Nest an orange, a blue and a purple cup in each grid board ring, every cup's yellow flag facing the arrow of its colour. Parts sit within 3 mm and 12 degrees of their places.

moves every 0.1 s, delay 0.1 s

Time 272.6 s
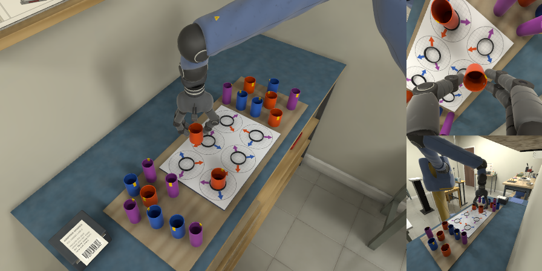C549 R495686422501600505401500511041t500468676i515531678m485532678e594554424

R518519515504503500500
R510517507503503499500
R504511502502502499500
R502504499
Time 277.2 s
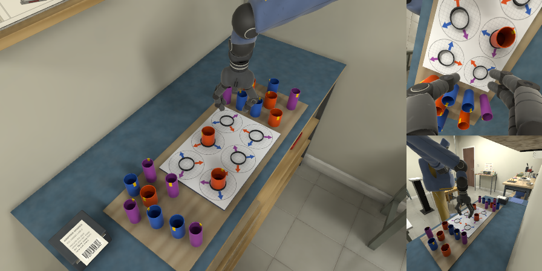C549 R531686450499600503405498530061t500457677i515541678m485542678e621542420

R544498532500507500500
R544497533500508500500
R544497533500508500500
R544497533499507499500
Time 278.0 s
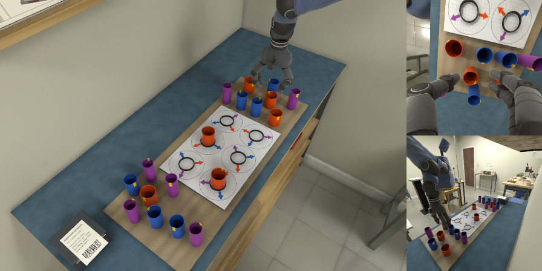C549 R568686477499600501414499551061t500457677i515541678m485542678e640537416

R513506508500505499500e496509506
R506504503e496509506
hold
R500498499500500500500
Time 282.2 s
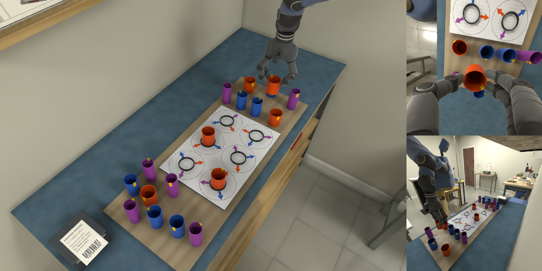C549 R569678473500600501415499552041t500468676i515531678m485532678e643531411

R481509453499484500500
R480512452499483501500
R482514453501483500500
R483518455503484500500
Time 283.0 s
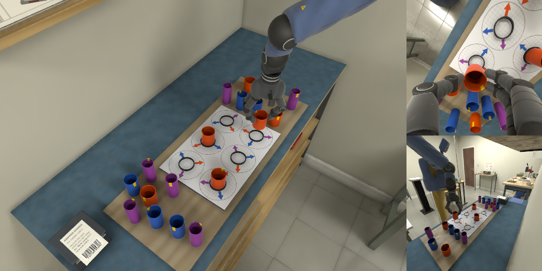C549 R552691437500600507400500506041t500468676i515531678m485532678e633532414

R501511496503491500500
R502503498
hold
R501498499
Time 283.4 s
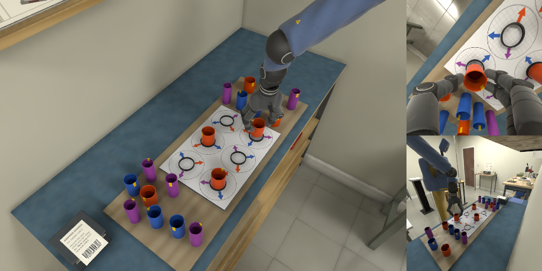C549 R551697435500599511400500492041t500468676i515531678m485532678e630534415

hold
hold
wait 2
R502498499
hold
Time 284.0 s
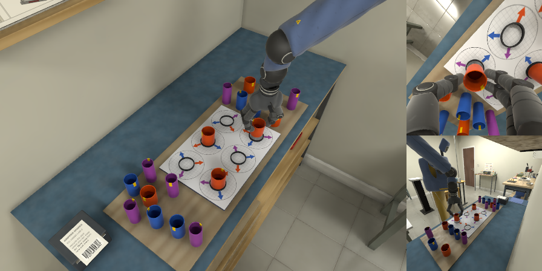C549 R551697435499599511400500493041t500468676i515531678m485532678e630534415

hold
hold
R501503499500499501500
R501507499500498501500
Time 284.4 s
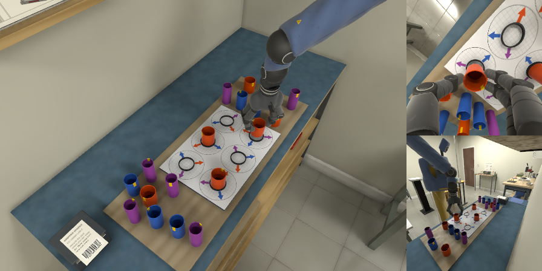C549 R552697435499599511400500493041t500468676i515531678m485532678e630534415

R501506498
R501503498
R502501496
R502500496
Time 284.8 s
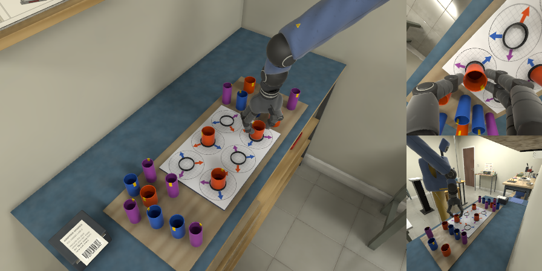C549 R552700435498599511400499491041t500468676i515531678m485532678e630535416

R501500499498500500500
R500500502494500500500
R500501505493500499500
R500502505493500499500
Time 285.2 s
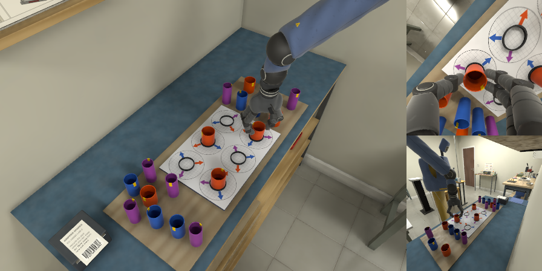C549 R552701435498600505400499491041t500468676i515531678m485532678e630536417

hold
R501499500
hold
hold
Rt500504499i500497499m500496499
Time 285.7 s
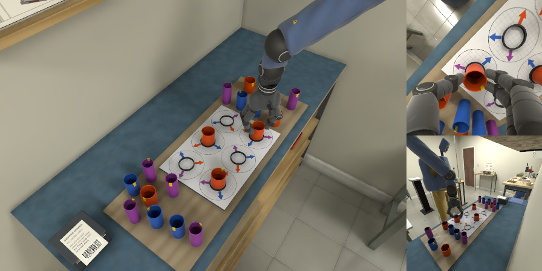C549 R552701436499600501400499491043t500467676i515532678m485533678e630538418

Rt500501500i500499500m500499500
Rt500498500i500502500m500502500
Rt500497500i500503500m500503500
Rt500496500i500504500m500504500
Rt500492500i500509500m500508500
Rm500506500
hold
Rm500502500
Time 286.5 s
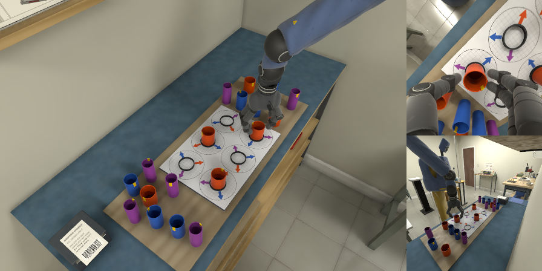C549 R552701436499600501400499491057t500459676i515539678m485540678e630538418

Rt500499500
Rt500499500
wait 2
R501490499
R501481499
R501471500
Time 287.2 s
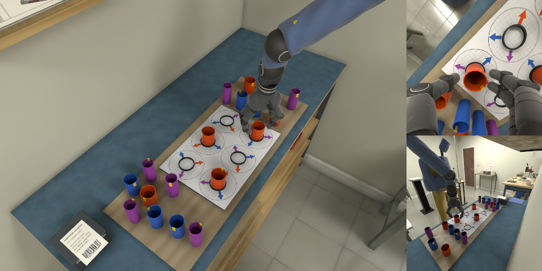C549 R552700436499600501400499491061t500457676i515541678m485541678e630537417

R503465504
R509469520500504500500
R514477536499508500500
R518489545499511500500
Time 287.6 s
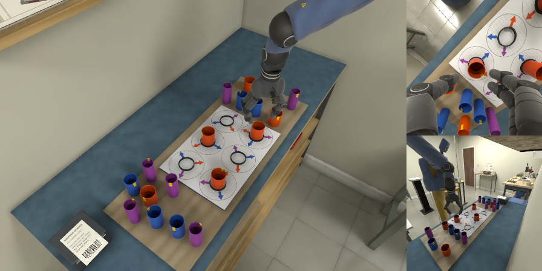C549 R553687440499600501400499493061t500457676i515541678m485541678e635530412

R519497549500514500500
R519500548500514500500
R520499548501514500500e498510507
R520498547501515500500
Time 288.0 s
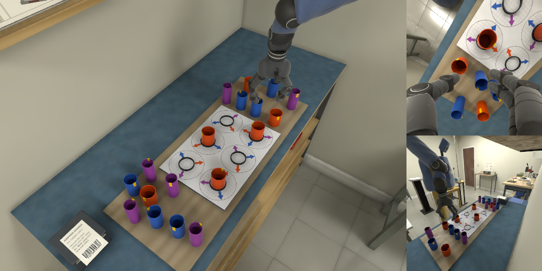C549 R562685461499600499401499512061t500457676i515541678m485541678e639531412

R519498547501514500500
R519500548501514500500
R519500546501514499500
R517500540501514499500
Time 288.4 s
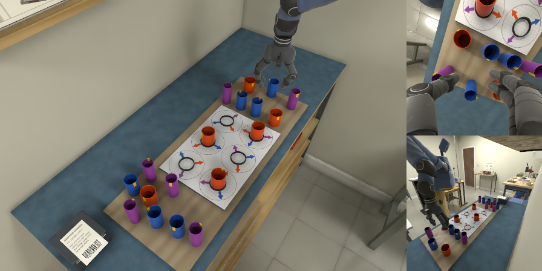C549 R571685482499600500406499534061t500457676i515541678m485541678e639536415

R513502532501514500500
R509504522501512500500
R506506512501509499500
R503503505501505499500
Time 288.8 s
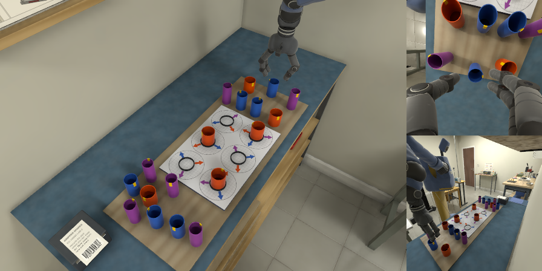C549 R577687497499600499415500552061t500457676i515541678m485541678e638542419

R501499501501502500500
hold
hold
R500499499
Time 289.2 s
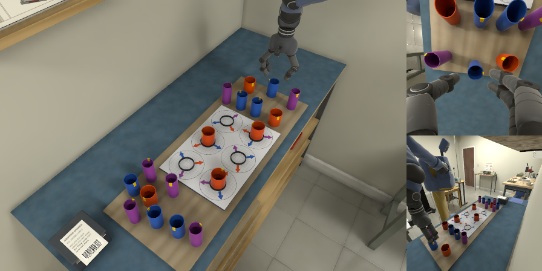C549 R578688498500600500417500556061t500457676i515541678m485541678e638543420

hold
hold
R499499499
hold
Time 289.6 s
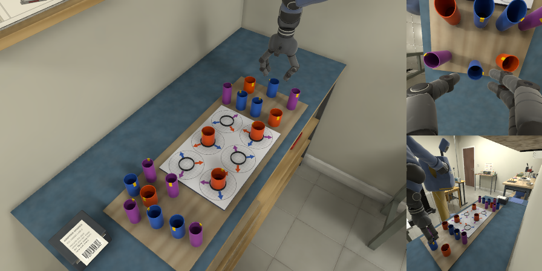C549 R578688498500600500417500556061t500457676i515541678m485541678e638543420

hold
hold
R500505499
R500512499
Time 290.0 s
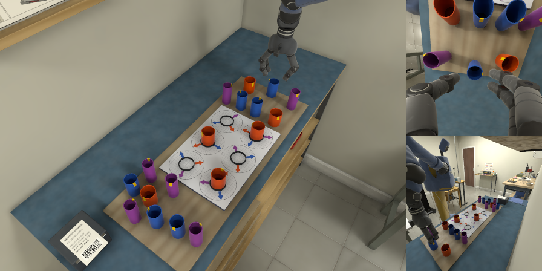C549 R578689498500600500417500556061t500457676i515541678m485541678e638543420

R500519499
R501522499
R501517499
R500509498
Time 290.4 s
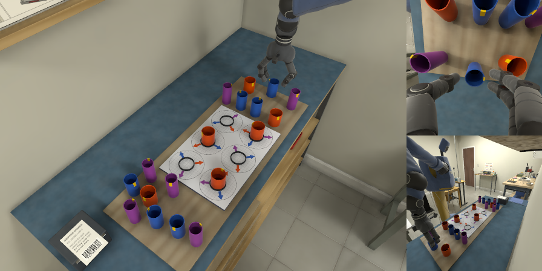C549 R577698498500600500417500556061t500457676i515541678m485541678e637548422

R501503498
hold
hold
hold
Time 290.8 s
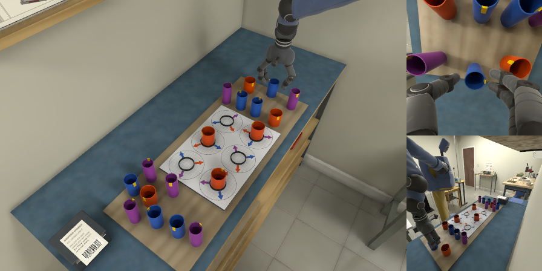C549 R577700498500600500417500556061t500457676i515541678m485541678e637550423

hold
hold
hold
R501497499
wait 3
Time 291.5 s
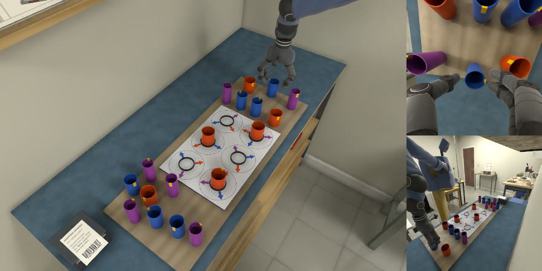C549 R578699498500600500417500556061t500457676i515541678m485541678e637550423

Rt500508500i500492500m500492500
Rt500512500i500488500m500488500
Rt500512500i500488500m500488500
Rt500503500i500498500m500498500
Rt500503500i500498500m500497500
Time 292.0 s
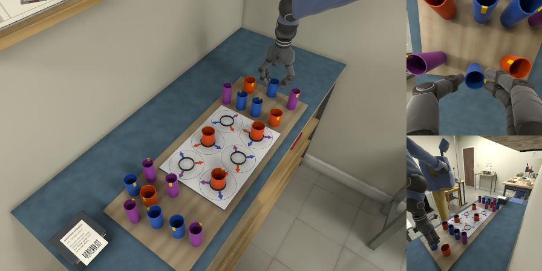C549 R578699498500600500417500556039t500468676i515530678m485530678e637550423

Rt500506498i500495499m500495499
Rt500510497i500492498m500492498
Rt500508498
R500496498
R500491498i500494499
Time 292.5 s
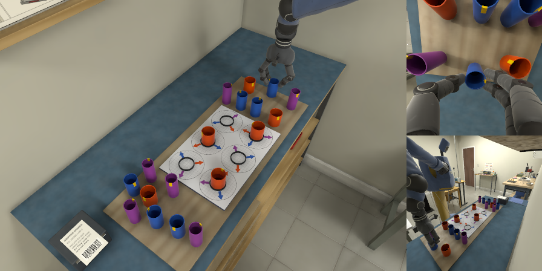C549 R578699498500600500417500556036t500471676i515529677m485529678e637550423

R500484497500497500500t500508498
R499478496500493500500e492490496
R498474493500489500500
R496470488500485500500
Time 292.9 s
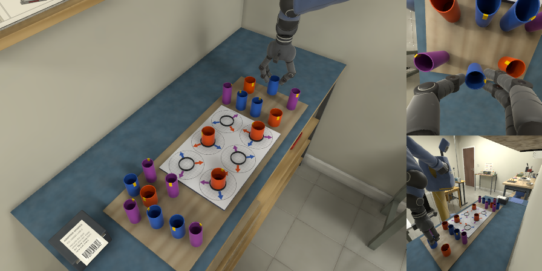C549 R577694497500600500414500552035t500471676i515529678m485529677e637545421

R495472481499483500500
R493474478499482500500
R492479475500482500500
R490483472500483500500
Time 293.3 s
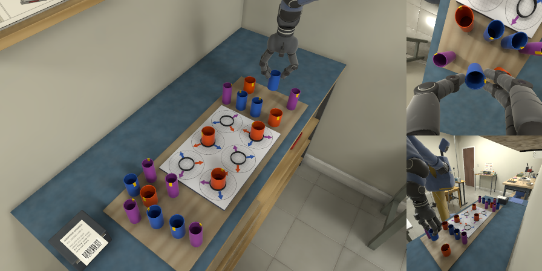C549 R575682491500600500404500529035t500471676i515529678m485529677e636535415

R490486470499483500500
R489489469499483500500
R489492469499483500500
R489495468499482500500
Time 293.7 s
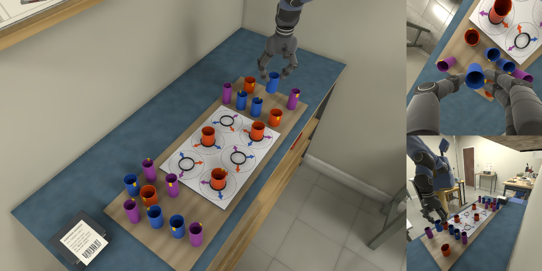C549 R570676478500600501400500503035t500471676i515529678m485529677e636526410

R490496468500482500500e492490493
R490497467501483501500e494491493
R490498466501483502500
R489499468501483502500
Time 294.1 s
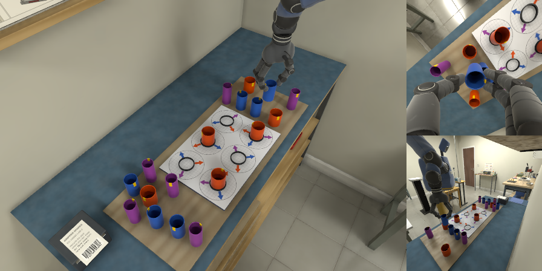C549 R564675465500600501403500476035t500471676i515529678m485529677e634520405

R490500468501483502500
R490501467501482502500
R489500467502482502500
R490500467502483501500
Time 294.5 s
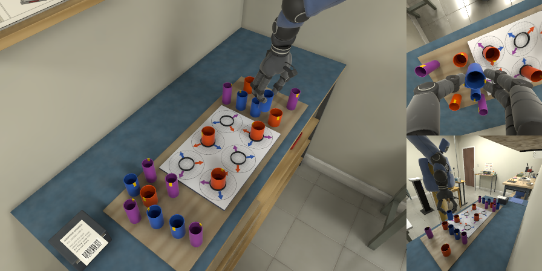C549 R558676451496600503413498451035t500471676i515529678m485529677e635517402

R491501470502483501500
R492503475502483502500e494498500
R495504482501484502500
R498505488501486501500
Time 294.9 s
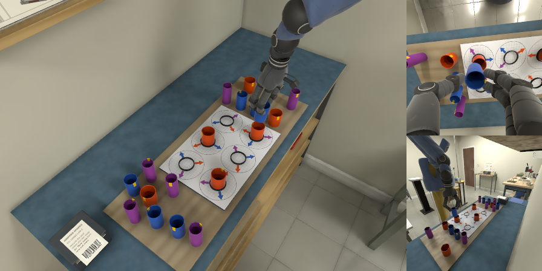C549 R553677438493600506429499430035t500471676i515529678m485529677e633514400

R499504494501491501500
hold
hold
R502498498500500500500
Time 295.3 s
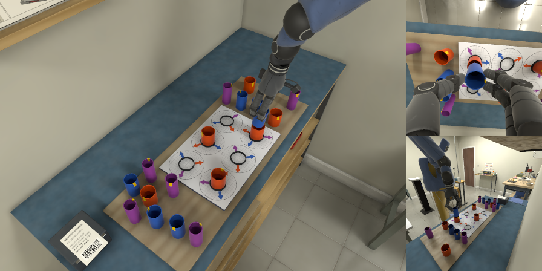C549 R552679436491599506439500421035t500471676i515529678m485529677e632514400

hold
R501501499500499501500
R502505501499499502500
R503507501499499502500
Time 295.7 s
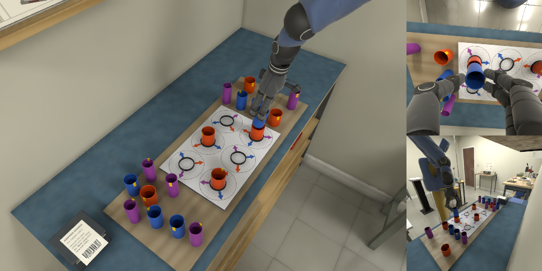C549 R552679435491599506440499420035t500471676i515529678m485529677e633514400

R503505500
R503502498
R504500497
R502500498499500499500
